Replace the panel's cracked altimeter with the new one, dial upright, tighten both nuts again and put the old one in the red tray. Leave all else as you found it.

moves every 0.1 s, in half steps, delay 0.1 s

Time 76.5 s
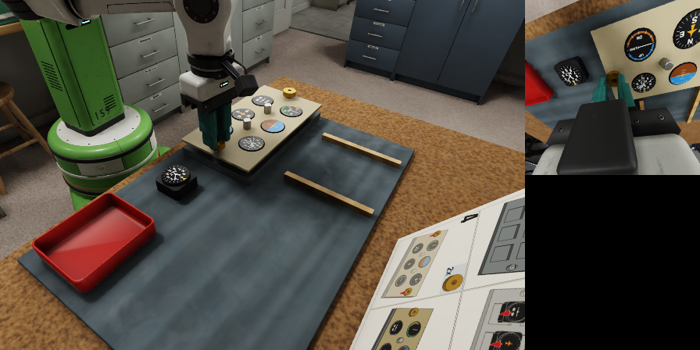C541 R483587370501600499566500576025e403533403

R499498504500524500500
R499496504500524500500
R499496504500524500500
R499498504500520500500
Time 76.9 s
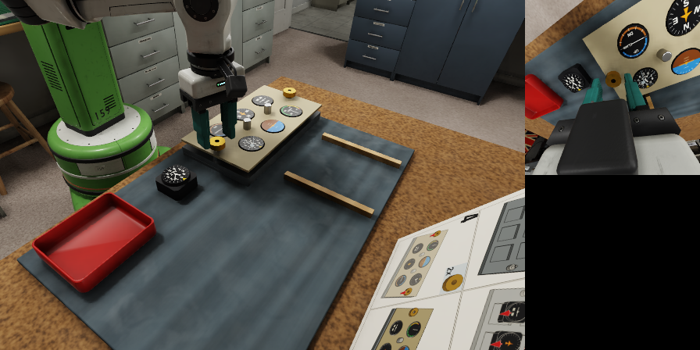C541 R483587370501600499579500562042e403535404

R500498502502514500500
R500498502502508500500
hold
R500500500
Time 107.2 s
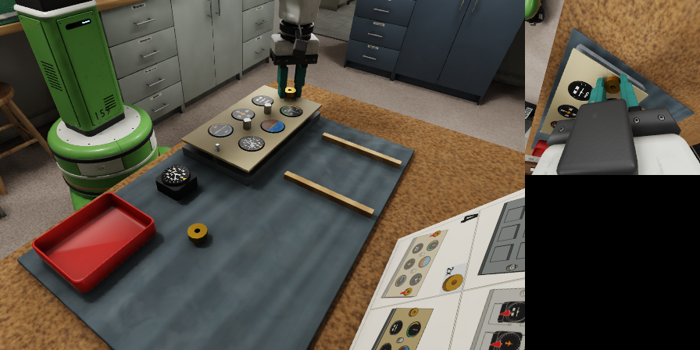C541 R519592425499600500596501529028e441518393

R500498500500394500500
R500498500500394500500
R500498500500394500500
R500498500500394498500
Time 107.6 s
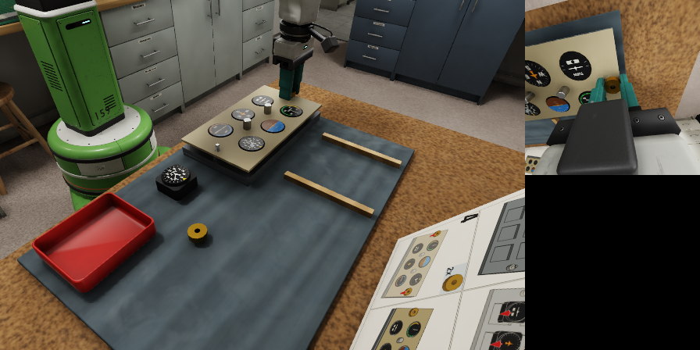C541 R519592425499600500547501588028e444510391

R500498500500396498500
R500498500500396500500
R500498502500418500500
R500498502500458500500
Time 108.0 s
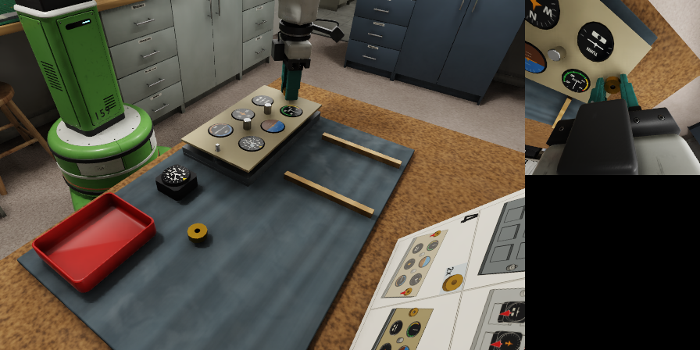C541 R519592426500600500473500596028e447502390

hold
hold
R500496500
hold
hold
R500500500500500500516
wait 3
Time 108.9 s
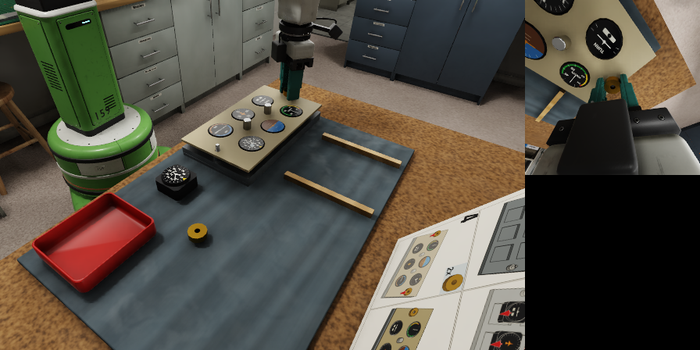C541 R519592426500600500463500593028e448500390

hold
hold
hold
hold
R500498500500520500500
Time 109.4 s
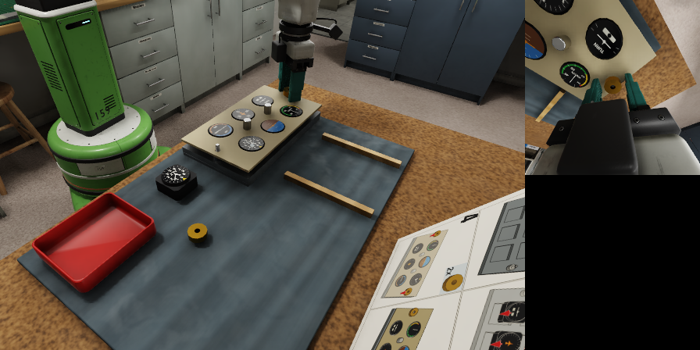C541 R519592426500600500463500593044e448500390

R500498500500564500500
R498500500500596500500
R498500502500608500500
R500500502500610500500
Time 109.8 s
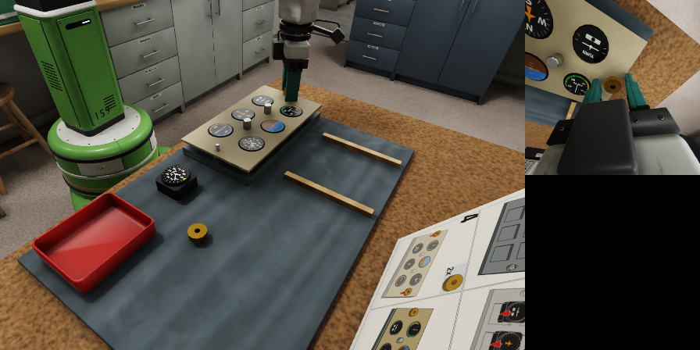C541 R519592425500600500502500600044e446505390

R500500500500610502500
R500500498500610502500
R500500500500610500500
R500500500498610500500
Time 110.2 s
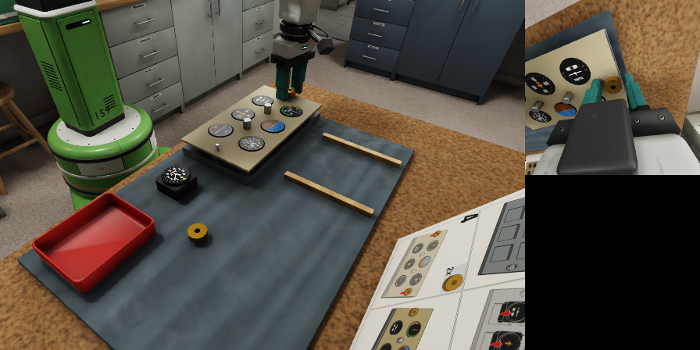C541 R519592425499600500575501567044e443514392

R500498500498608502500
R500500500500608502500
R502500500500610500500
R500500500500610500500
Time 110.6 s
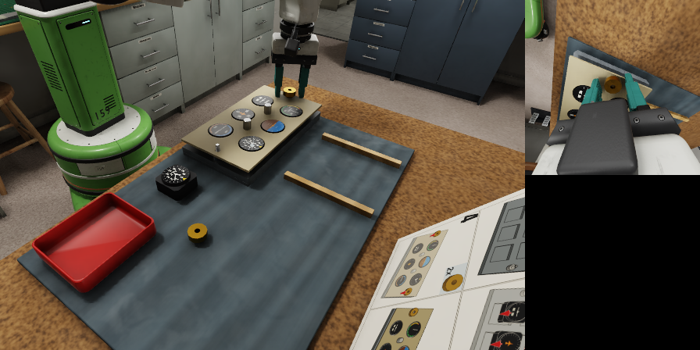C541 R519592425499600500600501492044e440525395

R500500500500610500500
R500500500500610500500
R502500502500602500500
R500500502500564502500
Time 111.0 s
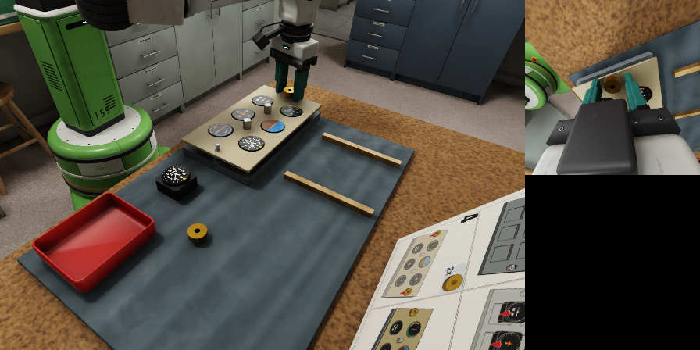C541 R519592425500600501562501421044e437536400

hold
R500498500500504500500
hold
hold
